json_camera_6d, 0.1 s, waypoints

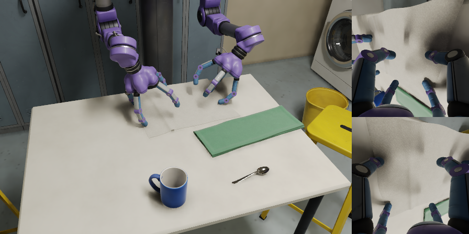R -85 -57 1220, 35 63 69, 87 6 -49, 180, tips 0 -100 179, 99 0 179, 0 99 179, -100 0 179. L 139 -109 1287, -58 75 32, 25 -21 95, 109, tips 0 65 179, 64 0 179, 0 -64 179, -65 0 179. Camera 769, 1 -78 -63
{"right": {"position": [-0.085, -0.057, 1.220], "rotation": [0.347, -0.772, 0.533, 0.872, 0.056, -0.486], "gripper": 0.180, "thumb": [0.000, -0.100, 0.179], "index": [0.099, 0.000, 0.179], "middle": [0.000, 0.099, 0.179], "ring": [-0.100, 0.000, 0.179]}, "left": {"position": [0.139, -0.109, 1.287], "rotation": [-0.778, -0.624, 0.067, 0.247, -0.207, 0.946], "gripper": 0.109, "thumb": [0.000, 0.065, 0.179], "index": [0.064, 0.000, 0.179], "middle": [0.000, -0.064, 0.179], "ring": [-0.065, 0.000, 0.179]}}

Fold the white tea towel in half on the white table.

{"right": {"position": [-0.084, -0.056, 1.222], "rotation": [0.345, -0.776, 0.528, 0.870, 0.053, -0.491], "gripper": 0.180, "thumb": [0.000, -0.100, 0.179], "index": [0.099, 0.000, 0.179], "middle": [0.000, 0.100, 0.178], "ring": [-0.099, 0.000, 0.179]}, "left": {"position": [0.139, -0.108, 1.288], "rotation": [-0.778, -0.624, 0.072, 0.250, -0.203, 0.947], "gripper": 0.113, "thumb": [0.000, 0.069, 0.179], "index": [0.065, 0.000, 0.179], "middle": [0.000, -0.065, 0.179], "ring": [-0.064, 0.000, 0.179]}}
